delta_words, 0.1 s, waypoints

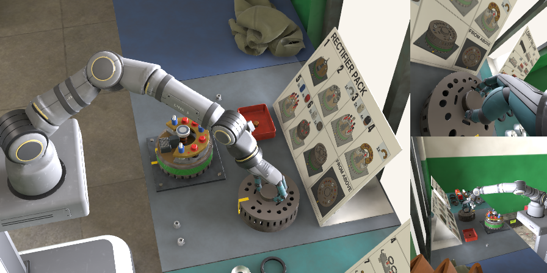R 131 1211 847, 0 100 0, 85 0 -53, 36, tips 12 14 104, 21 64 106, 5 63 105. Base. Camera 1279, -2 76 65, 100 2 0

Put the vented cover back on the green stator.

R up 14 close 15t505542481i497475492m500480492 B500499500
